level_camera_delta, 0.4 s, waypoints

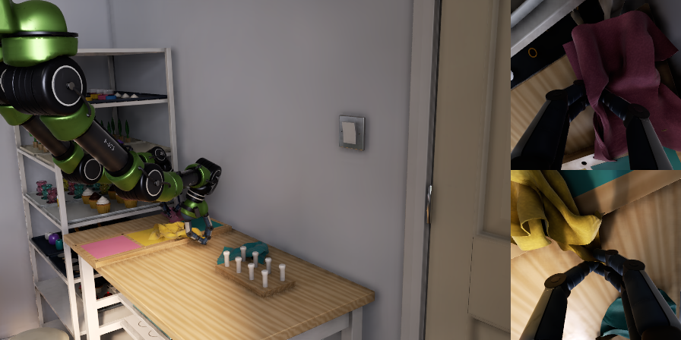R -192 581 1602, 18 97 14, 92 -22 34, 0, tips 0 -4 145, 12 4 147, -12 2 146. L -351 583 1932, -10 98 14, 99 10 4, 0, tips 0 7 145, 12 -3 146, -12 -4 146. Base. Camera 1383, -1 21 98, 100 3 0

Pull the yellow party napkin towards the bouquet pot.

R500501499499501500500t500531478i500472483m500475485 L500500500500500500500t500468478i500524486m500525485 B500500500
